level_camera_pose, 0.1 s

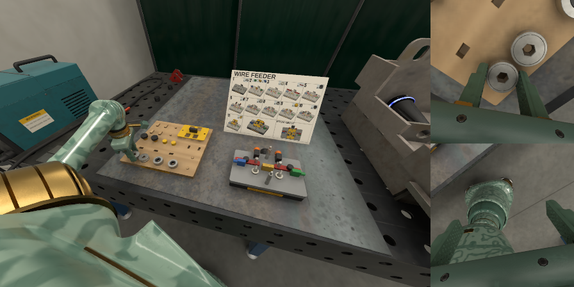R 306 162 16, 0 100 0, 82 0 -57, 110. L -342 454 402, -2 100 4, 22 4 -98, 38. Base. Head 35 44. Camera 494, 0 70 72, 100 0 0
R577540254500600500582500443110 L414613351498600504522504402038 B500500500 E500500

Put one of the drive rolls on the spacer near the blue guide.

L415611351498600504522504403029
